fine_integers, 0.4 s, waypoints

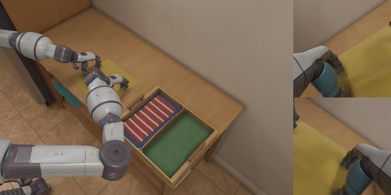R 755 -101 24, 1 0 -100, 100 0 1, 75, tips 21 11 153, 30 106 155, 6 106 154. L 766 135 24, 10 0 -100, -100 -2 -10, 60, tips 21 -15 153, 30 -95 154, 6 -95 154. Base. Camera 291 -826 1114, 41 42 -81, 70 -71 -1
75495,-10085,2379,22213,22118,85,7468,2126,1056,15319,2968,10559,15491,570,10568,15443,76631,13450,2434,-21962,21481,-1075,5973,2079,-1481,15304,2963,-9477,15415,575,-9510,15445,0,0,0

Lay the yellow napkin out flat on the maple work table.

75556,-10082,1541,22213,22121,90,7484,2162,1050,15347,2964,10583,15491,574,10591,15446,76830,13455,1769,-22210,21729,-536,6598,2255,-1254,15392,2965,-9860,15465,576,-9907,15443,21,-7,-1
